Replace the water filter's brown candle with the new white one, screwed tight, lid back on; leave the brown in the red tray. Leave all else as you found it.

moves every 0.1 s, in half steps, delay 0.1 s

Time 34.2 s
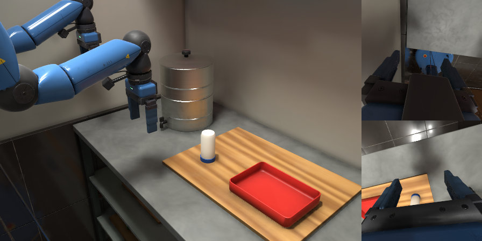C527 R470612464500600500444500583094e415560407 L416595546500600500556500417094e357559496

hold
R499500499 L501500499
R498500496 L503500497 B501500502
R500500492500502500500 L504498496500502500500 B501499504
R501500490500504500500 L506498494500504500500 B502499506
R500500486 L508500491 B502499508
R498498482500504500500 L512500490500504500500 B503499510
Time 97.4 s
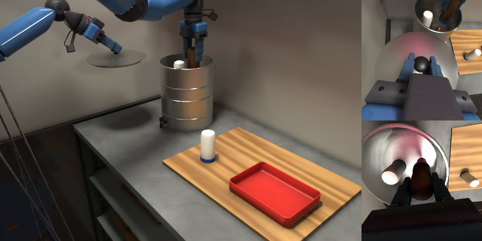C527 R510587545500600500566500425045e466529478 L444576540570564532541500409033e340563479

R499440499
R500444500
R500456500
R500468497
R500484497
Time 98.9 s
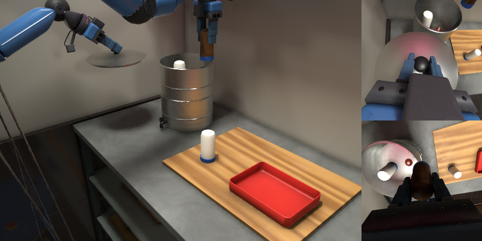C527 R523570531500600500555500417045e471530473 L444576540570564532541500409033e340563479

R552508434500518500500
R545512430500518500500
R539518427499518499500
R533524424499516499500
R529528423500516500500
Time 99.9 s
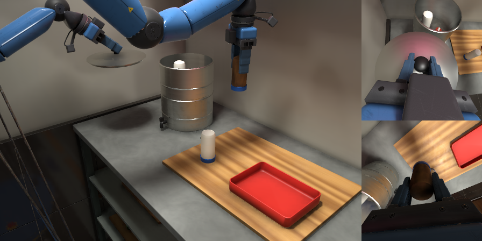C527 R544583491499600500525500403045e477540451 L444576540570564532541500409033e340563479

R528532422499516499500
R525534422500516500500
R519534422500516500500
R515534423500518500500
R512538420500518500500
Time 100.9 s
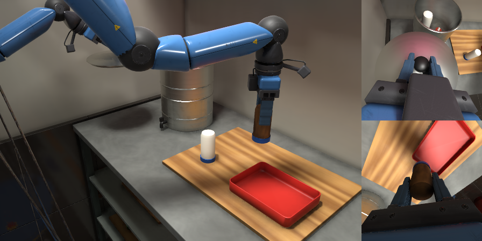C527 R553604447499600500492500400045e476548431 L444576540570564532541500409033e340563479

R505542433499516499500
R504552443499514499500
R502562455500510500500
R501564470
R501562484
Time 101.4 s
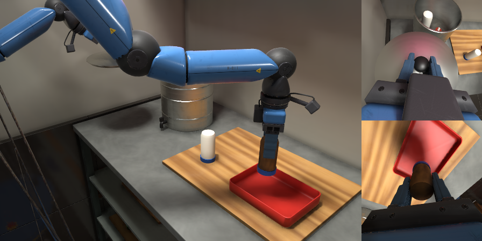C527 R554620432499600500480500402045e476548424 L444576540570564532541501409033e340563479

R500552494
R499538499
R500518500
hold
hold
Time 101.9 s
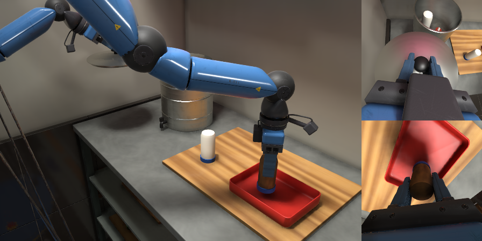C527 R555631431500600500480500402045e479546424 L444576540570564532541501409033e340563479

hold
R499506499
R499512499
R500514500
R500516500
R500514500
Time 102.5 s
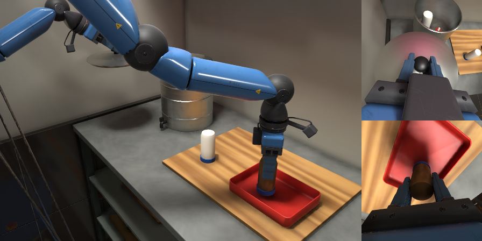C527 R555633430499600500480500402045e481545424 L444576540570564532541501409033e340563479

R500508500
R500506500
R500506500
R500506500
hold
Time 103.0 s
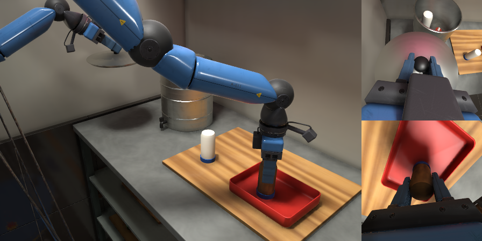C527 R555636430499600500480500402045e483543424 L444576540570564532541500409033e340563479

R499508499
hold
hold
R499506499500502500527
R500502500
hold
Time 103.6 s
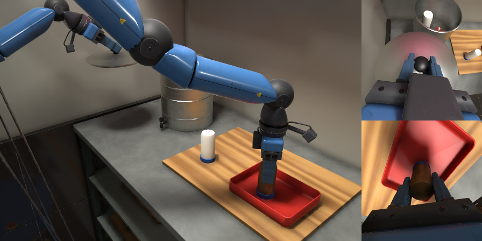C527 R555636430499600500479500402045e483543424 L443576540570564532541500409033e340563479

hold
hold
hold
hold
R499498499
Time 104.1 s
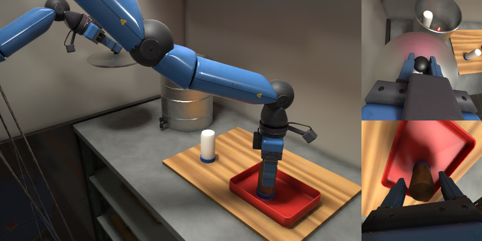C527 R555636431499600500479500402072e483543424 L444576540570564532541500409033e340563479

hold
hold
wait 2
R500484500
R500468500
R497454500
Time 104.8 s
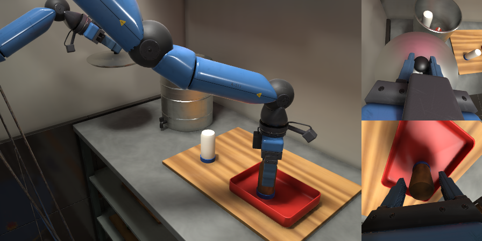C527 R555635430499600500479500402072e482544424 L444576540570564532541501409033e340563479

R497442500
R492442509500498500500
R485450519500496500500
R474466530500490500500
R464480543500486500500
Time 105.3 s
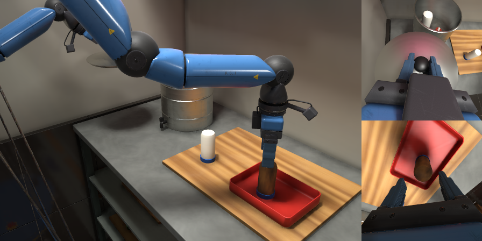C527 R553619433500600500481500402072e473550425 L444576540570564532541501409033e340563479

R459492552500482500500
R455500556500482500500
R453500558500482503500
R455500559500482503500
R455500559500484500500
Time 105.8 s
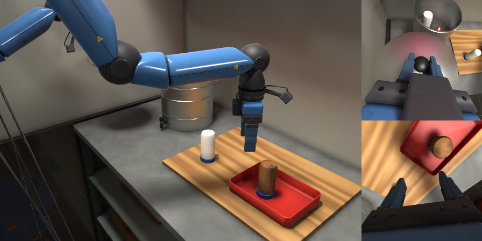C527 R542618447500600500496500400072e465554428 L444576540570564532541501409033e340563479

R452500559500484500500
R452498559501482501500
R453498561501482501500
R452500559500484500500
R453502555501484499500
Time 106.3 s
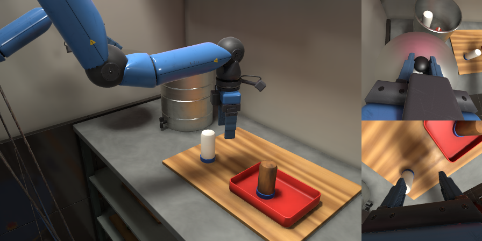C527 R529618463500600499513499401072e456557432 L444576540570564532541501409033e340563479

R459512549501484501500
R467522540501484501500
R479532527
R488542516
R494542506
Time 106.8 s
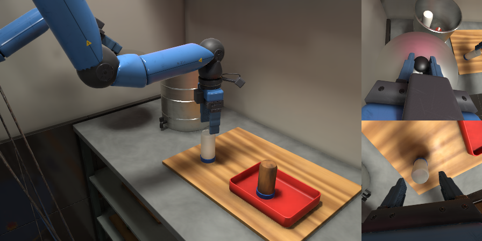C527 R519623476500600500526500403072e451558434 L444576540570564532541500409033e340563479

R499532501
R500516500
R500504500
hold
hold
R499504499500500500497
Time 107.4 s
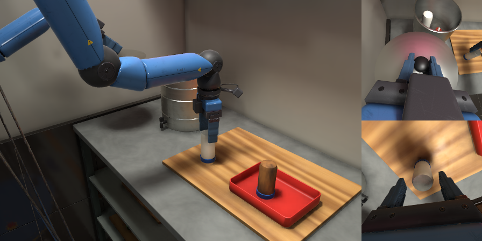C527 R519630477500600500526500403072e452558435 L444576540570564532541500409033e340563479

R499510499500500500493
R500514497
R500518497500500500488
R500520497
R499518499
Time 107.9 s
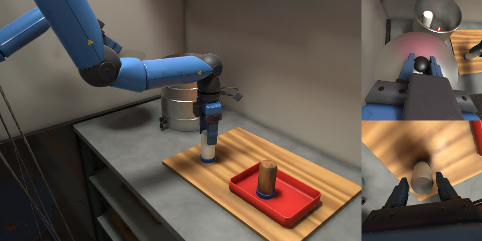C527 R519633476500600500526500403060e452558435 L444576540570564532541501409033e340563479

R499514499
R499510499
hold
R500502500500500500497
R500500500500500500497
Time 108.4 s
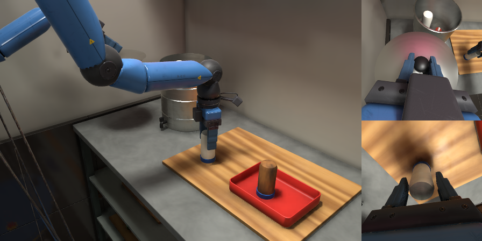C527 R519637476500600500526500403060e453558435 L444576540570564532541500409033e340563479

hold
hold
R499500499
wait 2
R499500499500500500460
R500500500500500500460
R500498500500500500460
hold
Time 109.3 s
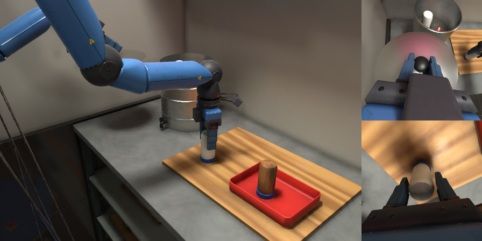C527 R519637476500600500526500403057e453558435 L444576540570564532541500409033e340563479

hold
R499500499500500500460
R500500500500500500490
R500500500500500500490
R500500500500500500490
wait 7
R500502500
hold
hold
R501486501
R501470501
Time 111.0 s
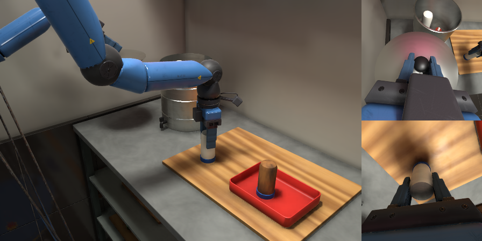C527 R519636476499600500526500403046e453558435 L444576540570564532541500409033e340563479

R503452503
R504440507
R509432517500498500500
R515432528500496500500
R519436535500494500500
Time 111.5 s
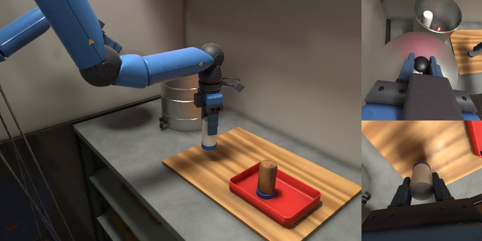C527 R520624478500600500527500404046e453558436 L444576540570564532541501409033e340563479

R521438539500494500500
R521440542500494500500
R521438542500496500500
R521436542500496500500
R521438542500494500500
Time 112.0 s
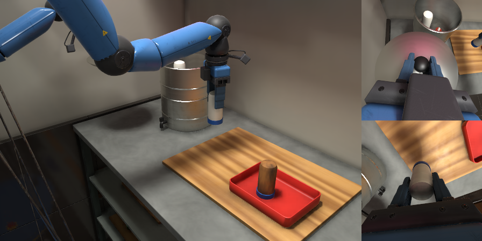C527 R526607489500600500531500405046e460553443 L444576540570564532541501409033e340563479

R521438542500494500500
R521438542500494500500
R521438542500494500500
R519438541500496500500
R519436541500496500500
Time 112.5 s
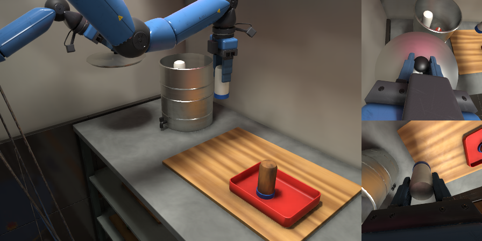C527 R532590501500600499537499407046e469545453 L444576540570564532541501409033e340563479

R518438542500494500500
R510444545501494499500
R500452547501492499500
R483464553500490500500
R467476557501488501500
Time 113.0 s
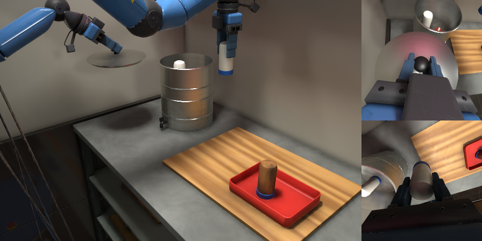C527 R535575513500600500542500409046e476535462 L444576540570564532541501409033e340563479

R458482559500486500500
R453484558500486500500
R450488555500486500500
R450492555501484501500
R449496556501484501500
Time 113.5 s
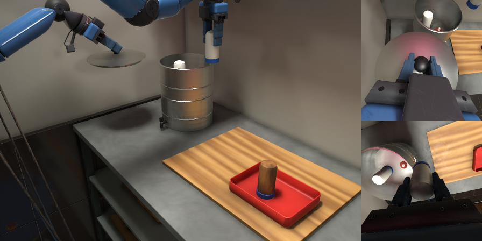C527 R524570529500600499553499415046e473530471 L444576540570564532541500409033e340563479

R450500555501484499500
R454508548501484499500
R461518541500486500500
R477538525
R488556510
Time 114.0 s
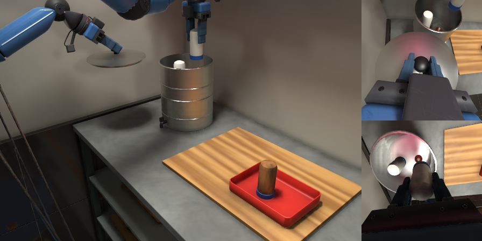C527 R512572543500600500565500424046e467528479 L444576540570564532541500409033e340563479

R497568500
R501570499
R501568499
R499560499
R497546500
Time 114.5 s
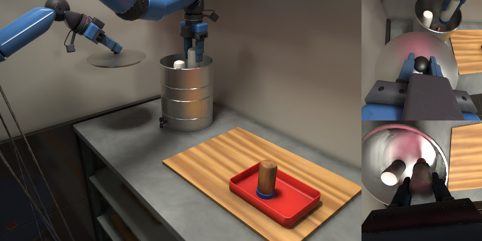C527 R510592545500600499566500425046e466528479 L444576540570564532541501409033e340563479

R497532500
R499516499
hold
hold
hold
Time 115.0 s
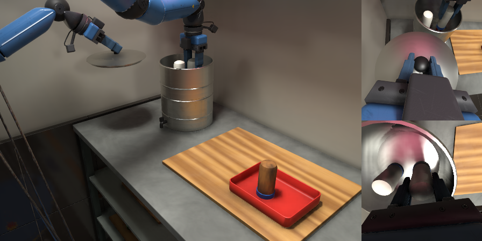C527 R510599545500600500566500425046e466528479 L444576540570564532541500409033e340563479

R500498500
hold
R500504500
R500510500
R500512500
R499512499
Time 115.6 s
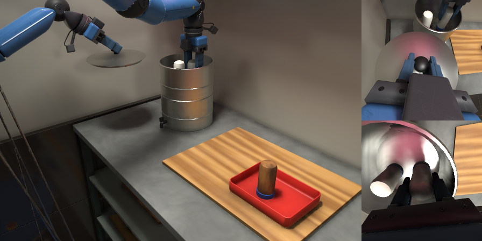C527 R510600545500600499566500425046e467527480 L444576540570564532541500409033e340563479

R499508499
R499506499
R499504501
R500506500
R500504500
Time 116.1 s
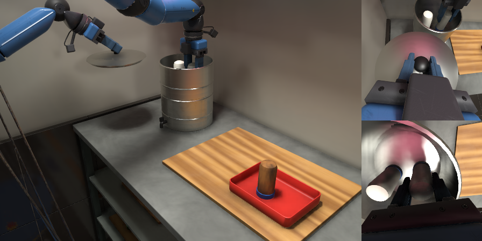C527 R510603545500600500566500425046e467526480 L444576540570564532541500409033e340563479

R500502500
hold
hold
R500502500500532500500
R500502500500566500500
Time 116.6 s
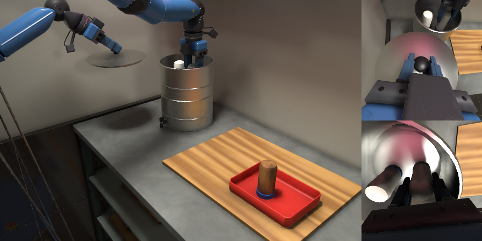C527 R510604545500600500566500425046e467525481 L444576540570564532541501409033e340563479

R500504500500578500500
R500504500500578500500
R500504500500578500500
R500504500500580500500
R500504500500580500500
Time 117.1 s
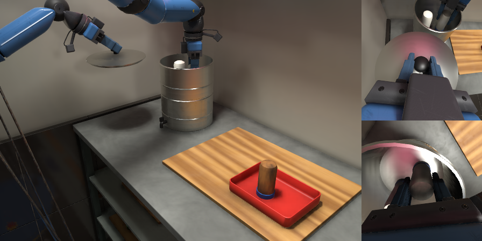C527 R510604545500600500503500400046e467525481 L444576540570564532541501409033e340563479

R500504500500580500500
R500504500500580500500
R500504500500578500500
R500504500500578500500
R500504500500578500500
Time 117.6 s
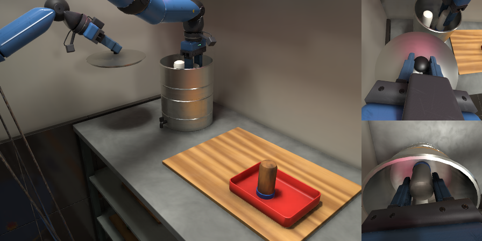C527 R510604545500600500434500425046e467525481 L444576540570564532541501409033e340563479

R499504499500578500500
R499504499500580500500
R499504499500580500500
R499504499500578500500
R499504499500578500500
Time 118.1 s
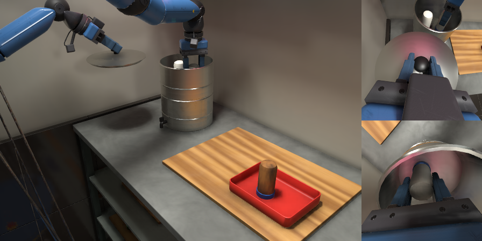C527 R510604545500600500400500490046e467525480 L444576540570564532541501409033e340563479

R499504499500580500500
R499504499500580500500
R499504499500578500500
R499504499500578500500
R499504499500580500500
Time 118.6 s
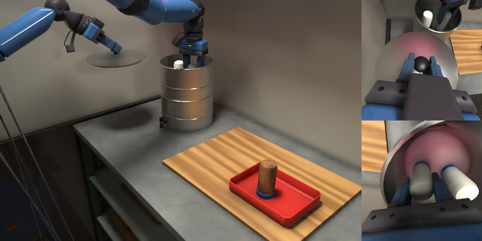C527 R510604545500600500420500560046e467525480 L444576540570564532541501409033e340563479

R499504499500580500500
R499504499500578500500
R499504499500578500500
R499504499500580500500
R499504499500580500500
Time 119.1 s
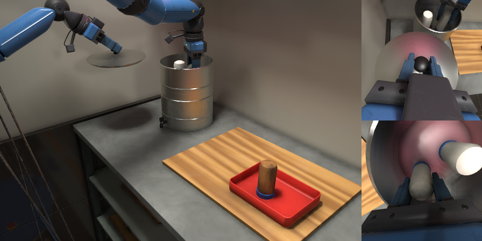C527 R510604545500600500483500598046e467525480 L444576540570564532541501409033e340563479

R499506499500578500500
R499506499500578500500
R499506499500580500500
R499506499500580500500
R499506499500578500500
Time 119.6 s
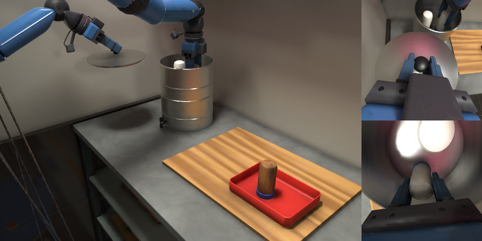C527 R510604545500600500561500579046e467525481 L444575540570564532541501409033e340563479

R499506499500578500500
R499506499500580500500
R499506499500580500500
R499506499500578500500
R499506499500578500500
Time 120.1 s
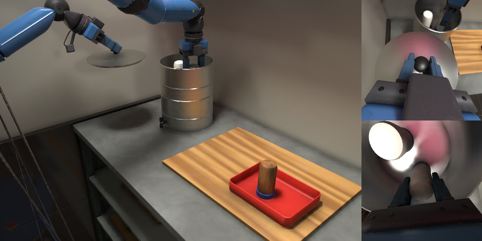C527 R510604545500600500597500524046e467525481 L444576540570564532541501409033e340563479

R500506500500574500500
R500504500500546500500
R500504500500516500500
R500504500500504500500
hold
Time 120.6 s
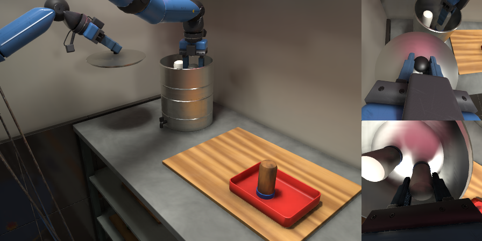C527 R510604545500600500597500475046e467525481 L444576540570564532541501409033e340563479

hold
R500504500500500500514
R500502500500500500511
hold
hold
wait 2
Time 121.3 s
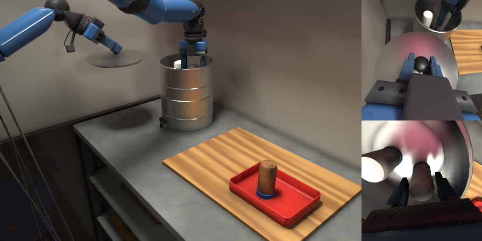C527 R510605545500600499597500474060e467525481 L444576540570564532541500409033e340563479

R499498499
hold
hold
hold
R500500500500454500500
